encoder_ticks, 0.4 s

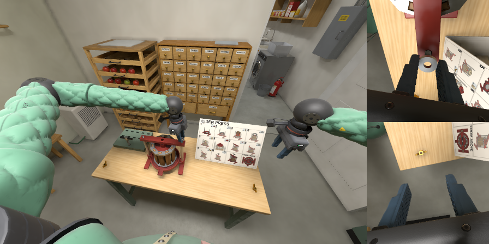R joints 79 75 -81 137 -93 91 -29, 524 -339 352, 0 0 -100, 100 0 0, 50. L joints 89 48 -101 127 86 -72 -25, 583 101 278, -4 -17 -98, 97 -24 0, 25. Torso joints 835. Camera 145 12 800, 73 13 -67, 17 -99 0
2945,2906,1132,3605,986,3081,1718,50,3059,2590,900,3493,3029,1234,1764,25,835

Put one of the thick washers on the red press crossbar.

2945,2906,1132,3605,986,3081,1718,50,3040,2587,892,3486,3007,1244,1764,0,835
